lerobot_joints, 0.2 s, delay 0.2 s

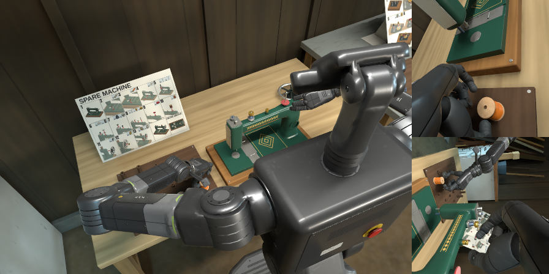R joints 7 62 -7 121 -74 53 84, 399 -212 281, 66 32 -68, -27 95 18, 10, tips 15 29 124, 15 64 125, 6 43 75, -10 40 66, -22 39 59. L joints 64 54 -104 105 59 -25 8, 393 167 48, 0 0 -100, -57 82 0, 31, tips 15 -15 107, 16 -78 108, 6 -44 74, -10 -40 66, -21 -39 59. Torso joints 378. Base. Camera -245 318 1036, 64 -18 -75, -36 -93 -8
{"right_j1.pos": 7.1, "right_j2.pos": 61.9, "right_j3.pos": -6.9, "right_j4.pos": 121.3, "right_j5.pos": -73.8, "right_j6.pos": 52.6, "right_j7.pos": 84.5, "right_grip.pos": 10, "right_thumb_x.pos": 14.8, "right_thumb_y.pos": 29.2, "right_thumb_z.pos": 124.4, "right_index_x.pos": 15.3, "right_index_y.pos": 64.5, "right_index_z.pos": 125.3, "right_middle_x.pos": 6.3, "right_middle_y.pos": 43.4, "right_middle_z.pos": 74.6, "right_ring_x.pos": -9.8, "right_ring_y.pos": 39.9, "right_ring_z.pos": 65.8, "right_little_x.pos": -21.7, "right_little_y.pos": 39.3, "right_little_z.pos": 59.3, "left_j1.pos": 64.3, "left_j2.pos": 54.2, "left_j3.pos": -103.6, "left_j4.pos": 104.7, "left_j5.pos": 58.6, "left_j6.pos": -25.0, "left_j7.pos": 8.1, "left_grip.pos": 32, "left_thumb_x.pos": 15.4, "left_thumb_y.pos": -15.2, "left_thumb_z.pos": 107.4, "left_index_x.pos": 15.8, "left_index_y.pos": -78.1, "left_index_z.pos": 107.8, "left_middle_x.pos": 6.0, "left_middle_y.pos": -43.7, "left_middle_z.pos": 74.2, "left_ring_x.pos": -9.6, "left_ring_y.pos": -40.1, "left_ring_z.pos": 65.7, "left_little_x.pos": -21.2, "left_little_y.pos": -39.3, "left_little_z.pos": 59.4, "t1.pos": 377.5, "forward.pos": 0.0, "left.pos": 0.0, "turn_left.pos": 0.0}

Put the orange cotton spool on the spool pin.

{"right_j1.pos": 7.1, "right_j2.pos": 61.9, "right_j3.pos": -6.9, "right_j4.pos": 121.3, "right_j5.pos": -73.8, "right_j6.pos": 52.6, "right_j7.pos": 84.5, "right_grip.pos": 10, "right_thumb_x.pos": 14.7, "right_thumb_y.pos": 29.6, "right_thumb_z.pos": 124.4, "right_index_x.pos": 14.8, "right_index_y.pos": 65.2, "right_index_z.pos": 125.9, "right_middle_x.pos": 6.2, "right_middle_y.pos": 43.3, "right_middle_z.pos": 74.6, "right_ring_x.pos": -9.8, "right_ring_y.pos": 40.2, "right_ring_z.pos": 65.1, "right_little_x.pos": -21.6, "right_little_y.pos": 39.3, "right_little_z.pos": 59.4, "left_j1.pos": 63.7, "left_j2.pos": 53.5, "left_j3.pos": -103.7, "left_j4.pos": 103.5, "left_j5.pos": 58.5, "left_j6.pos": -24.3, "left_j7.pos": 7.9, "left_grip.pos": 32, "left_thumb_x.pos": 15.4, "left_thumb_y.pos": -15.2, "left_thumb_z.pos": 107.4, "left_index_x.pos": 15.4, "left_index_y.pos": -78.1, "left_index_z.pos": 107.8, "left_middle_x.pos": 6.1, "left_middle_y.pos": -43.7, "left_middle_z.pos": 73.6, "left_ring_x.pos": -9.5, "left_ring_y.pos": -40.2, "left_ring_z.pos": 65.7, "left_little_x.pos": -21.1, "left_little_y.pos": -39.4, "left_little_z.pos": 59.4, "t1.pos": 377.5, "forward.pos": -0.1, "left.pos": 0.0, "turn_left.pos": 0.0}
